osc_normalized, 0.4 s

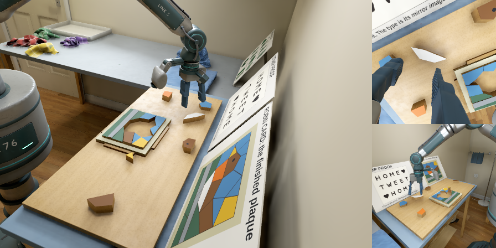R 481 491 85, -1 -1 -100, -44 -90 1, 66. Camera 887 -199 554, -41 71 -58, 83 55 9

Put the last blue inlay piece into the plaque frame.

[0.091, 0.250, 0.002, 0.011, -0.007, 0.595, -0.47]
